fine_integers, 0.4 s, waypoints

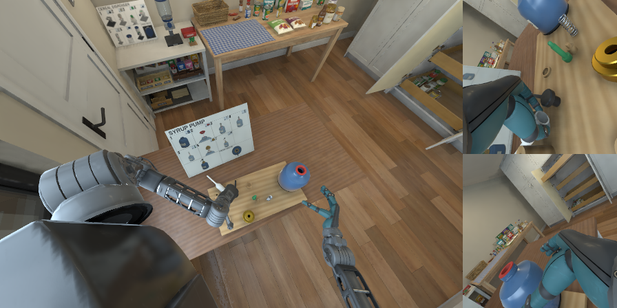R 570 -52 984, 6 96 -27, 100 -6 0, 96, tips 15 -12 123, 21 106 124, 4 106 125, -13 107 122. L 275 196 863, -7 33 -94, -98 -21 1, 13, tips 15 -27 124, 15 -67 126, 6 -43 74, -10 -40 65. Base. Camera 196 51 1669, 25 36 -90, 82 -58 0
56958,-5224,98350,-14656,-13727,-11037,9600,1500,-1199,12308,2108,10567,12423,398,10621,12530,-1252,10670,12162,27542,19572,86298,-22574,18295,3936,1333,1491,-2663,12439,1520,-6672,12554,630,-4320,7355,-1001,-4023,6547,0,0,0

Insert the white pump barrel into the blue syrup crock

56957,-5249,98354,-14656,-13726,-11037,9600,1493,-1193,12310,2112,10562,12425,393,10616,12531,-1256,10666,12164,27491,20068,89275,-22572,18295,3940,0,1772,-4958,11743,1877,-4579,11822,637,-4328,6828,-1000,-4027,6112,-5,-1,-1
